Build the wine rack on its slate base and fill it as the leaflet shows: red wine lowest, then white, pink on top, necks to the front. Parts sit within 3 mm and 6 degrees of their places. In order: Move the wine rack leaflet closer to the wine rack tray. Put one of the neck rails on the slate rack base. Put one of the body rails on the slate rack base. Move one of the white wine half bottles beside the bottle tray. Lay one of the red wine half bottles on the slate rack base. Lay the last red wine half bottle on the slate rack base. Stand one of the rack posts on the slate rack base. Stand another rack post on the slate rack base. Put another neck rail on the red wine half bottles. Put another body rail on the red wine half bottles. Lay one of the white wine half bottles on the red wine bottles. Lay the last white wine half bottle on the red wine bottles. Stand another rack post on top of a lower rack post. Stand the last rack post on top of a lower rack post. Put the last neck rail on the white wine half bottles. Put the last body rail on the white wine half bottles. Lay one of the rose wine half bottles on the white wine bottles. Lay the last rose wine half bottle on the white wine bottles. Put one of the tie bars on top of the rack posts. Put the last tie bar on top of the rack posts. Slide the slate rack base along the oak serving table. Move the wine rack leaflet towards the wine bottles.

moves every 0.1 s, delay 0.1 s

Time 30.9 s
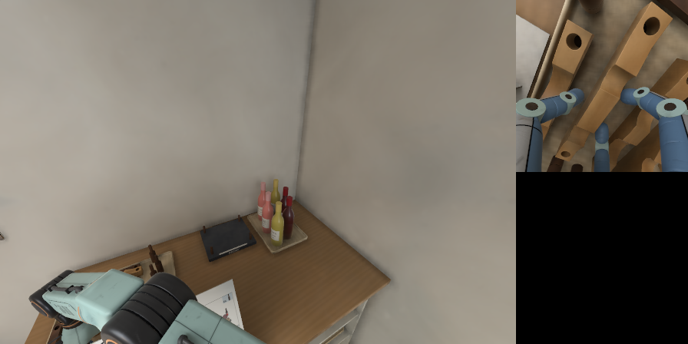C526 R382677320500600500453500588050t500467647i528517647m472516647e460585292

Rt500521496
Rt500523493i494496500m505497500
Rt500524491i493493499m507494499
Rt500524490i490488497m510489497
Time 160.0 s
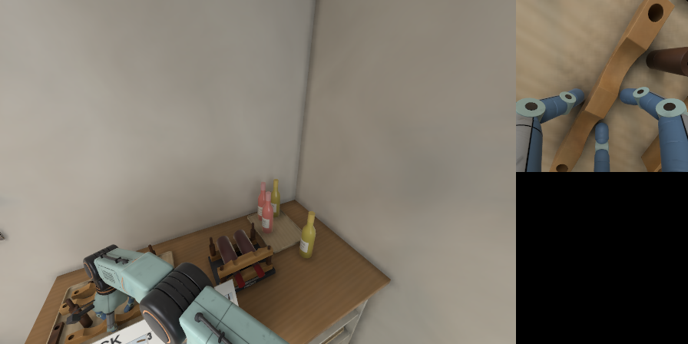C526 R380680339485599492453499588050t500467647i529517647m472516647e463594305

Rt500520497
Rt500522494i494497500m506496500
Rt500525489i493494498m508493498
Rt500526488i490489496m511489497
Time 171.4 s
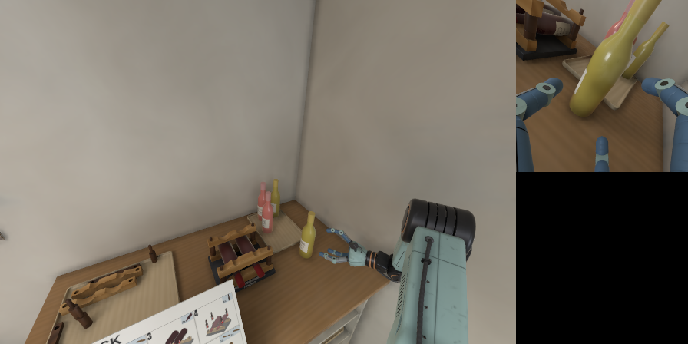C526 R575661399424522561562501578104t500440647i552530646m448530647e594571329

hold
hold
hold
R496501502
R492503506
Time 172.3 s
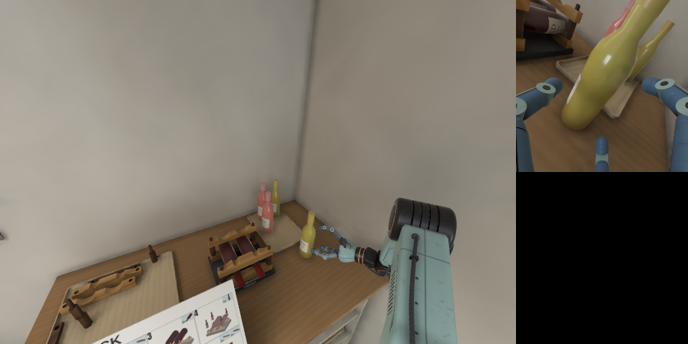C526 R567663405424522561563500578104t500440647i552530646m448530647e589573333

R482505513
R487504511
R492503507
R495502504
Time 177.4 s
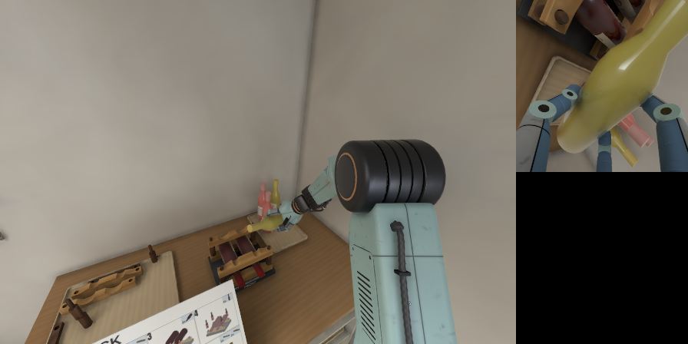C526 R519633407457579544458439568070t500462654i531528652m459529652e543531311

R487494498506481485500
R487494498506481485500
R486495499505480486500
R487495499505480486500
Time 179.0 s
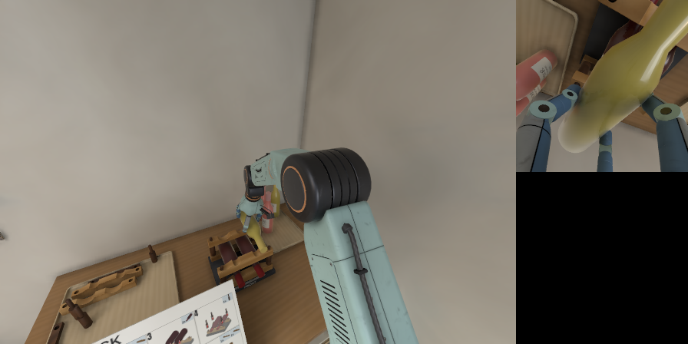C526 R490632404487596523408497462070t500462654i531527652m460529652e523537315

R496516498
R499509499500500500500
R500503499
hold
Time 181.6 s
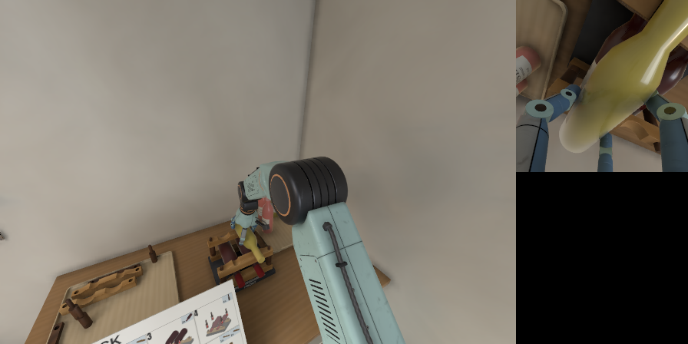C526 R485647404488597522411499454089t500458652i541533652m449536652e520542320

R500502500t500489495i518506496m496499497
Rt500495497i510502496m498498498
R500501500t500499498i505499497m501497498
Rt500505499m502497498
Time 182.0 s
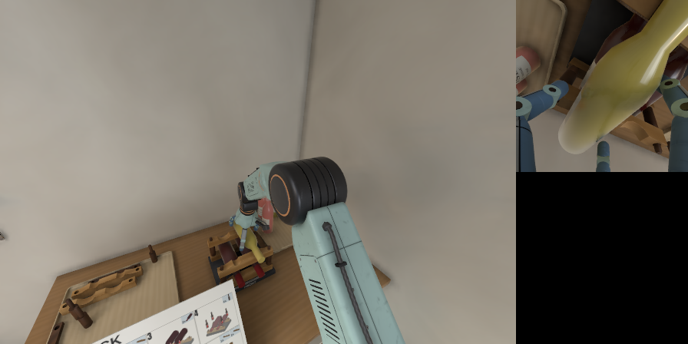C526 R485647404488597522411500454115t500447647i561538648m439537648e520542320

Rt500505500i500498499m503497499
Rt500503500m504497499
Rm502498500
Rt500501500
R500499500
R501494499
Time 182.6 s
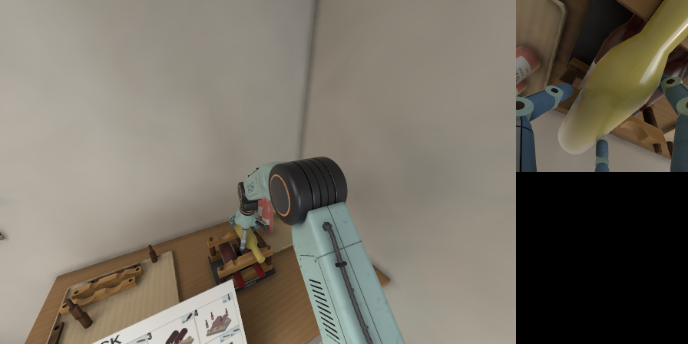C526 R485647404488597522411500454106t500453647i561536647m443533647e520542320

R501488497
R502479495
R504471493
R505464493
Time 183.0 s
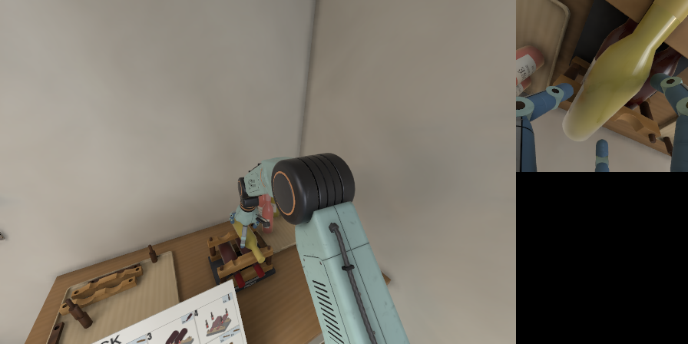C526 R486642403488597522411500454106t500453647i561536647m443533647e521539318

R504461493
R501463498
R499468503
R498476505
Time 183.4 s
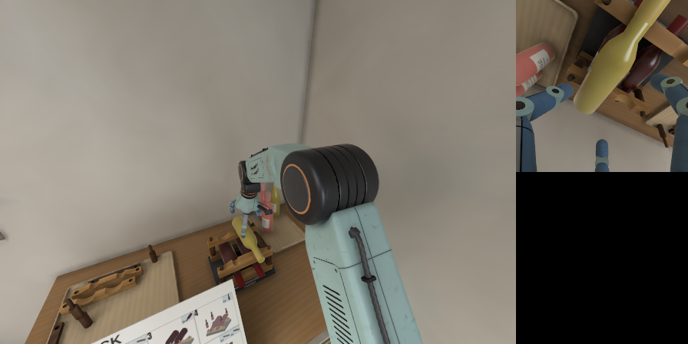C526 R487624401488597523411500454106t500453647i561536647m443533647e524533311

R498484504
R498494502
R499502501
R500507501
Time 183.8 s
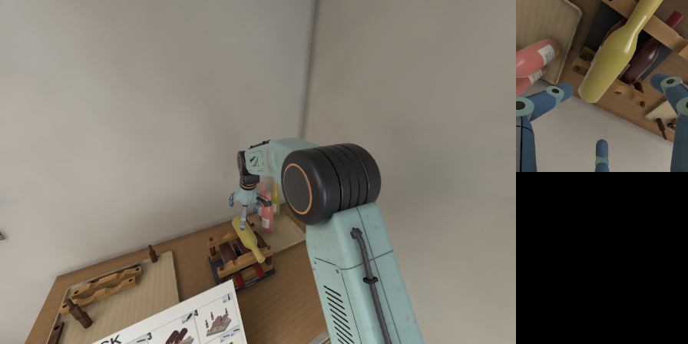C526 R487619402488597522411500454106t500453647i561536647m443533647e524533310

R500508501
hold
hold
hold
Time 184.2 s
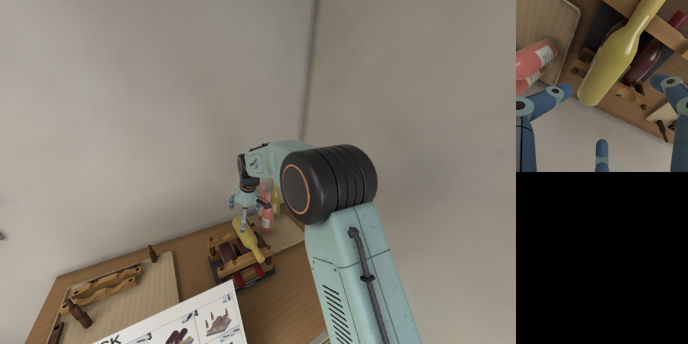C526 R487621402488597522411500454106t500453647i561536647m443533647e524533311

R500500500 B500498500
B500493500
B500486500
B501479500
B501473501
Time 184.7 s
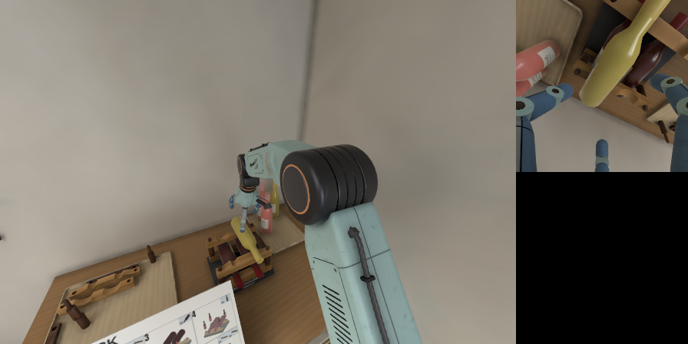C526 R487621402488597522411500454106t500453647i561536647m443533647e524533311

B501469501
B500467501
B500467500
B500469500
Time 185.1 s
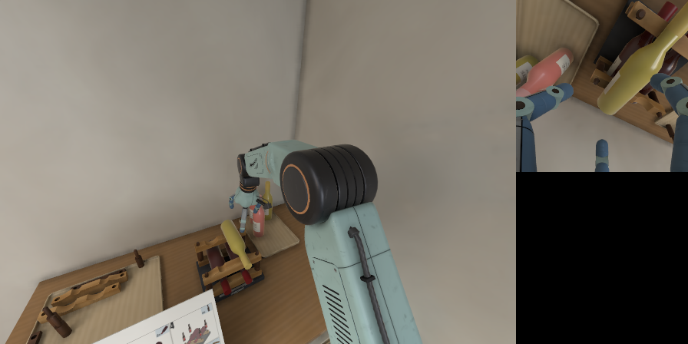C526 R487621402488597522411500454106t500453647i561536647m443533647e524533311

B501472501
B501476501
B501482500
B500489500
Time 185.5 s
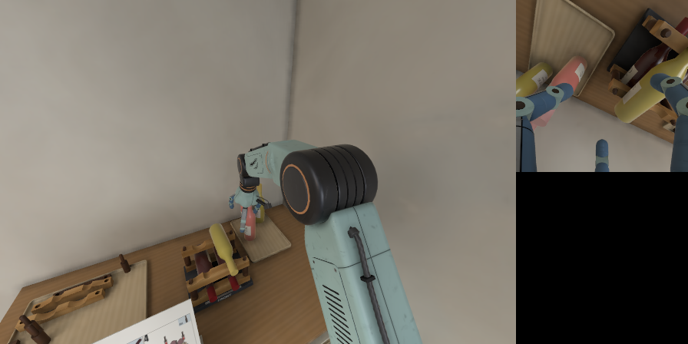C526 R486621402488597522411499454106t500453647i561536647m443533647e524533312

hold
hold
hold
hold
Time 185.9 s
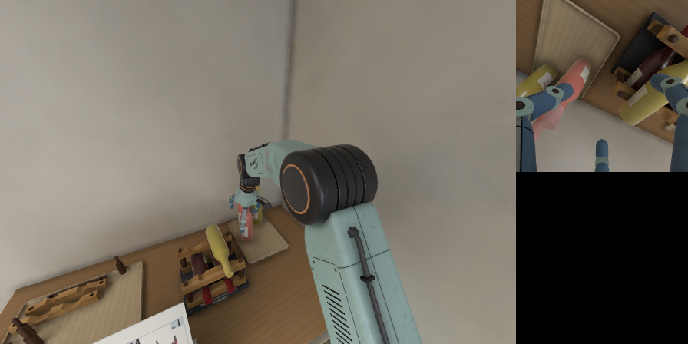C526 R487621402488597522411499454106t500453647i561536647m443533647e524533311

hold
hold
hold
R500500501
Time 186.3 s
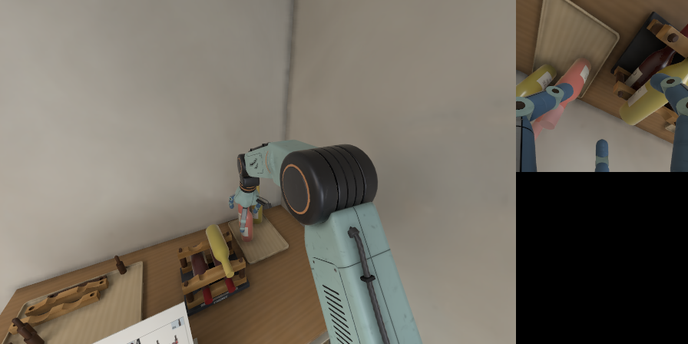C526 R486621402488597522411500454106t500453647i561536647m443533647e523533311

R504502505500502501500
R509504510500505502500
R515504517501511506500
R518502522501517510500
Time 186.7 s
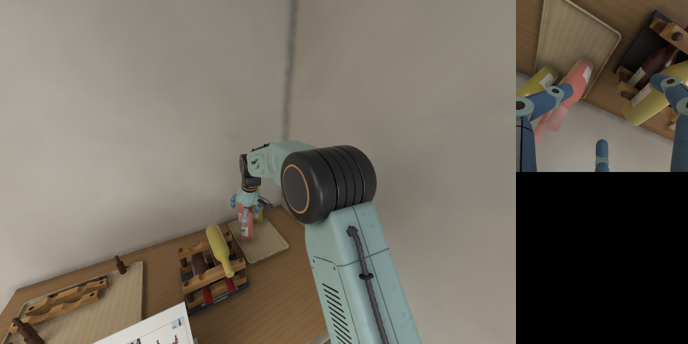C526 R488622404488597523410499456106t500453647i561536647m443533647e524534312

R519499523501523514500
R518498522501526518500
R516498520500528519500
R514499518499527519500
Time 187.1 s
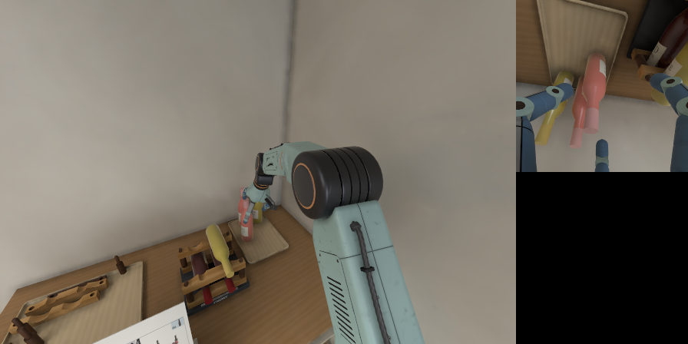C526 R496622414477593530403479488106t500453647i561536647m443533647e529535316

R513501517498527520500
R512503516496526520500
R512505515495526521500
R512507514494525520500
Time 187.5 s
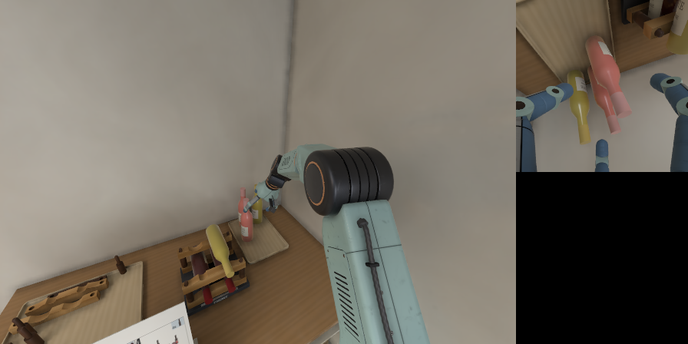C526 R501622421466586537413456523106t500453647i561536647m443533647e534536318

R511508514493525521500
R510509514492524521500
R510510513491523521500
R510509512491522521500
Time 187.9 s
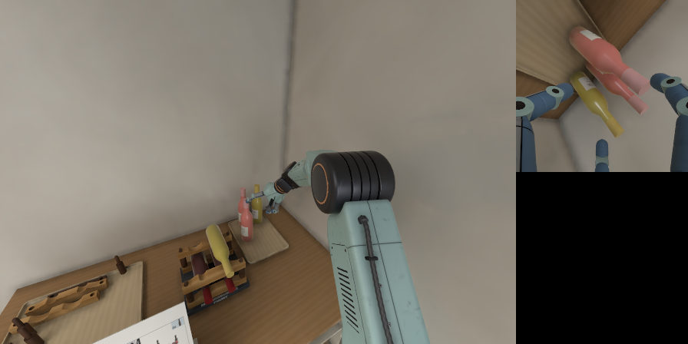C526 R505625428454577545451436560106t500453647i561536647m443533647e538539322

R509511512491521522500
R509512512490520523500
R509514512489520524500
R509514512489518525500
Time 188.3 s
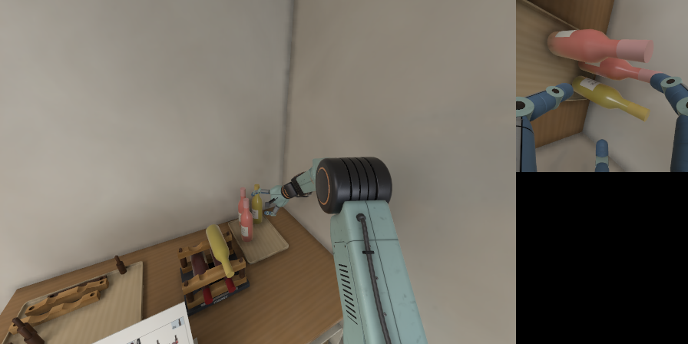C526 R509629433447569549490437577106t500453647i561536647m443533647e542544327

R509517512488517526500
R508518513488516526500
R508521513487515526500
R507523513487514527500
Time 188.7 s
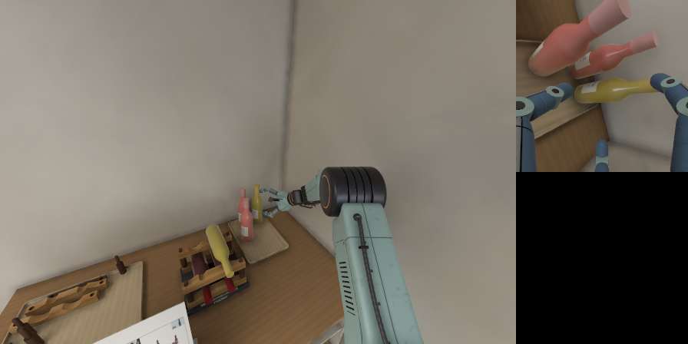C526 R512636438437557554532456584106t500453647i561536647m443533647e547552334

R506527515489511527500
R506531517491509525500
R504533519494506519500
R502529520498503511500
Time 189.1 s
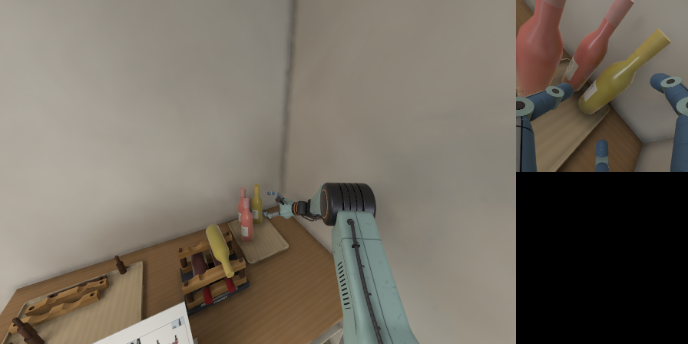C526 R515646445428540557559491580106t500453647i561536647m443533647e552568344

R501521519501501504500
R501512516503501500500
R500506511
R498503506
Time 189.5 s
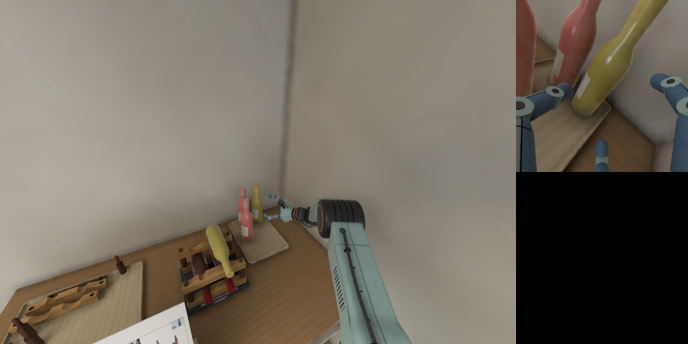C526 R516656453426532559563502578106t500453647i561536647m443533647e553583349

hold
hold
R500500500
hold
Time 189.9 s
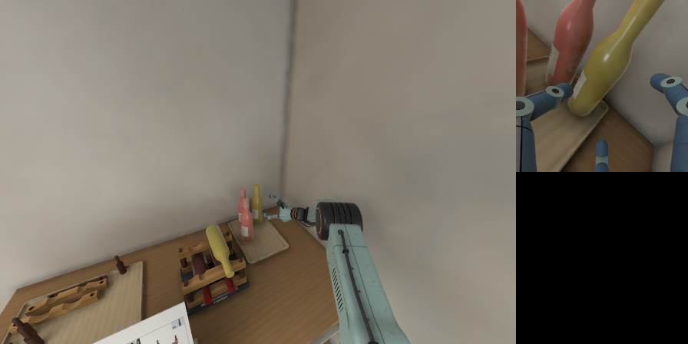C526 R515657456426531560563501578106t500453647i561536647m443533647e553585350

hold
hold
hold
R499501500
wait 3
R497501503t500490500i491494500m504498500
R492503507501500500500
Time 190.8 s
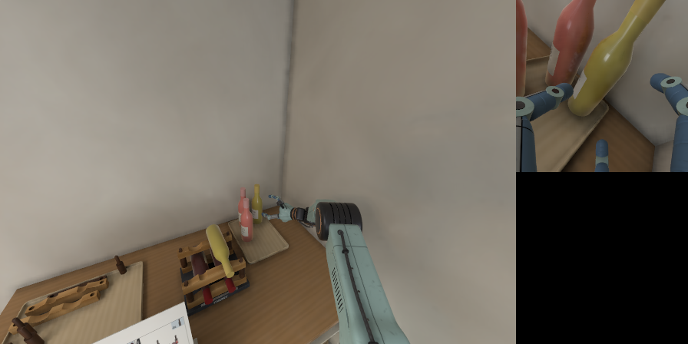C526 R515658456426531560563501578106t500453647i561536647m443533647e552585350

R486506512i491495500
R482508516i497498500m504498500
R480509517i497498500m504498500
R480508516t500497500i497498500m504498500
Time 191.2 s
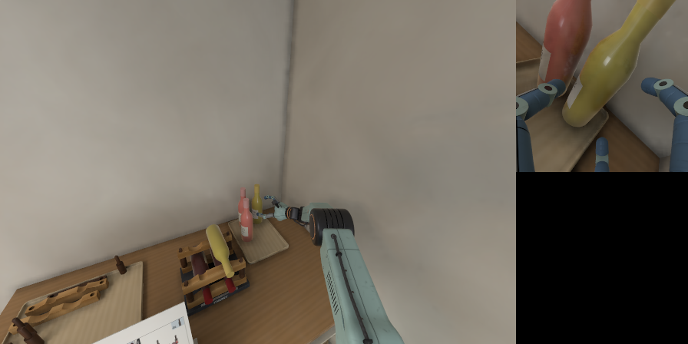C526 R509660462426531560563500578102t500443647i552530647m448530647e550592352

R484507513t500502500i495497500m504497500
R487505510t500512499i484491499m515491499
R491504507t500504500i495497500m505497500
R495502504t500498500i503502500m498501500
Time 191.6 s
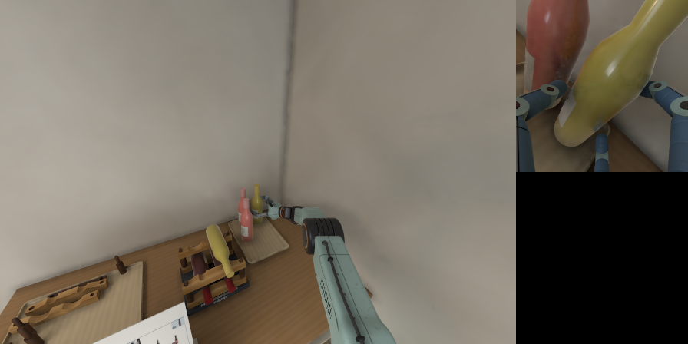C526 R502663466426531560563500578091t500446647i546526647m454527647e546601353

R498501502i508505500m492504500
hold
hold
hold
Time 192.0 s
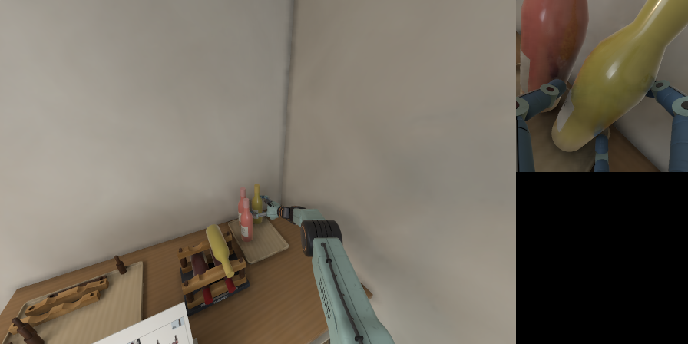C526 R501663468426531560563500578096t500444647i548528647m451528647e545603353

Rt500513500i491495500m510495500
Rt500522501i485492501m514492501
Rt500514504i492496504m508496504
Rt500509505i492495504m508496504
Rt500510504i492495503m507494503
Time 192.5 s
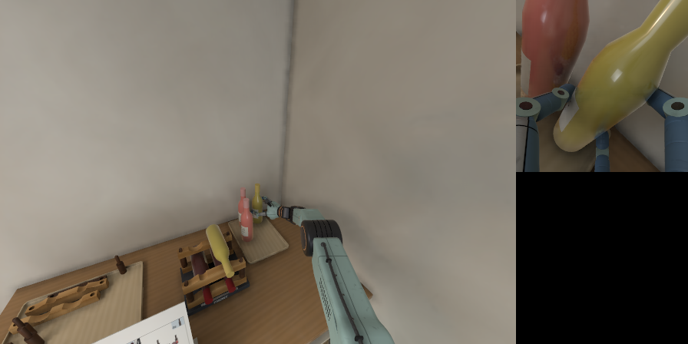C526 R501663468426531560563500578075t500456650i539523649m460524649e545603353

Rt500510504i489493501m507493503
Rt500516501i488492500m506492503
Ri487491499m508490502
Ri487490499
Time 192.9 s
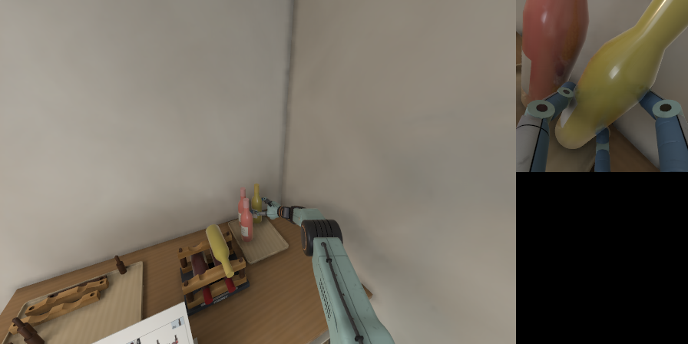C526 R501663468426531560563500578069t500456655i533521652m461524653e545603353

Ri488490498m509489499
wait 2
Rt500527494i500498497m495501497
Rt500536492i486490496m509494498
Ri485488496m510492498
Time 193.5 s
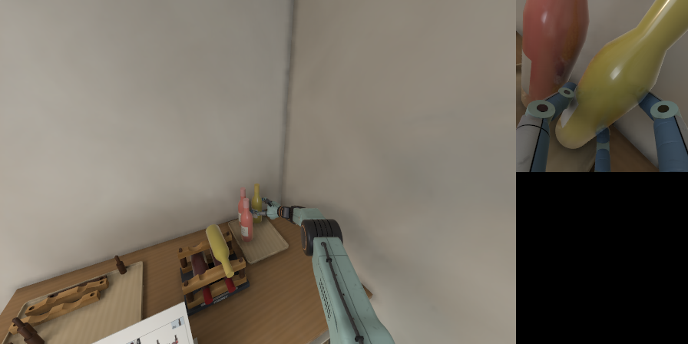C526 R501663467426531560563500578069t500459654i532523652m461526652e545603353

Rt500529493i485482496m511487498
Ri486481496
Rm510486499
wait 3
R501495501
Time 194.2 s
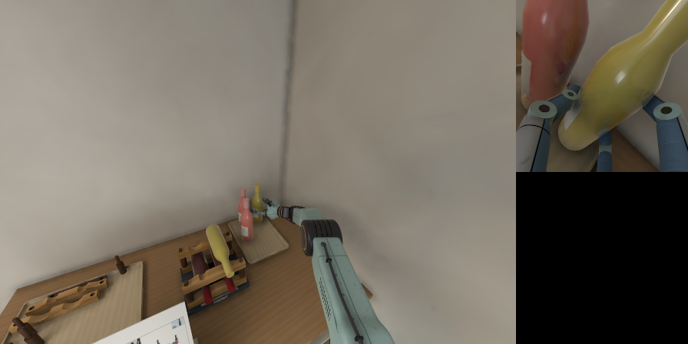C526 R501663468426531560563500578068t500463654i531526652m462529652e545603353

R501488501
R501475501502499499500
R501463499503499498500
R500451496504498495500
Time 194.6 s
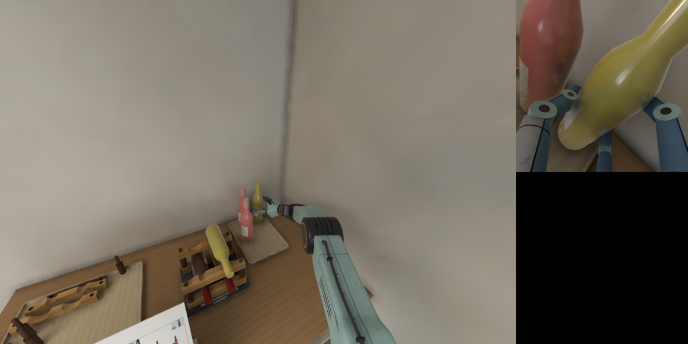C526 R501660467426531560563500578067t500463654i529526651m460528652e545599352

R497444495505497491500
R494441492507496488500
R491444488509495485500
R490447486511493481500
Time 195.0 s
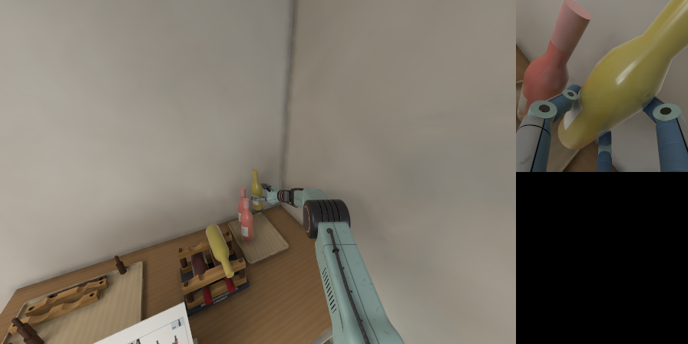C526 R500637466428535560559485580067t500463654i529526651m460528652e544580348

R489455484511491480500
R489460483511491480500
R488464482511491480500
R486466480511489480500
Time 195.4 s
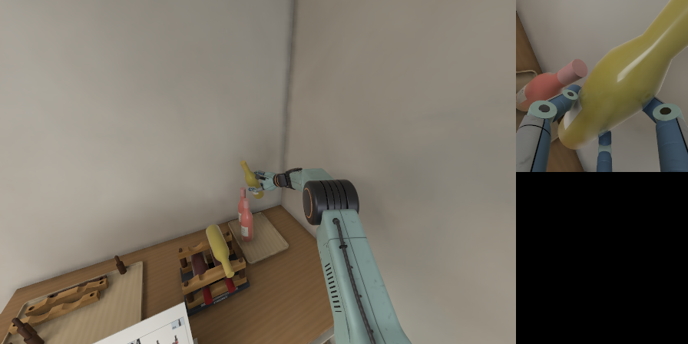C526 R496617459433546559541457580067t500463654i529526651m460528652e540561340

R486469479510489480500
R485473478510489480500
R485475477510488481500
R483477476509487481500
